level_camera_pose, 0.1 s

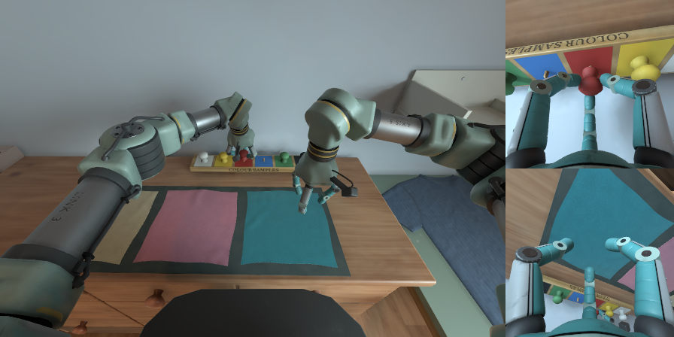R 144 402 331, 0 100 0, -100 0 1, 53, tips 0 -35 146, 30 17 146, -30 17 146. L -34 457 609, 5 92 39, -93 19 -33, 30, tips 0 25 145, 20 -11 145, -18 -11 145. Base. Head 0 41. Camera 1402, 0 66 75, 100 0 0
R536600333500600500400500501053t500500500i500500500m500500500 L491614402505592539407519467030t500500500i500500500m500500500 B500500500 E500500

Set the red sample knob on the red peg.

L491616402505592539407519467015t500488495i484510492m515509492
